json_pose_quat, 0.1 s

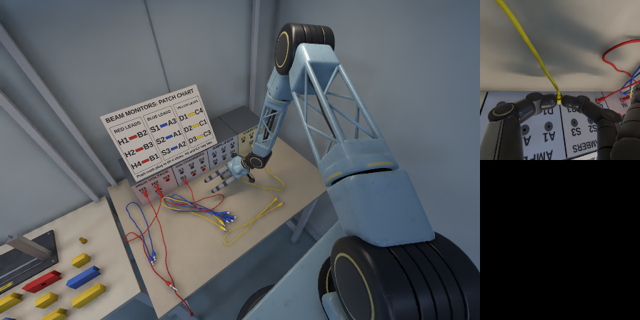R 730 -174 63, 58 26 -77, -21 96 17, 6, tips 0 -17 158, 30 126 155, 0 12 161, -30 126 156. Camera 142 217 952, 51 -42 -75, -64 -77 0
{"arm": {"position": [0.730, -0.174, 0.063], "rotation": [0.321, -0.073, 0.937, 0.114], "gripper": 0.006, "thumb": [0.000, -0.017, 0.158], "index": [0.030, 0.126, 0.155], "middle": [0.000, 0.012, 0.161], "ring": [-0.030, 0.126, 0.156]}}

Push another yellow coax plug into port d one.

{"arm": {"position": [0.751, -0.176, 0.054], "rotation": [0.333, 0.014, 0.939, 0.080], "gripper": 0.000, "thumb": [0.000, -0.002, 0.148], "middle": [0.000, -0.014, 0.142]}}
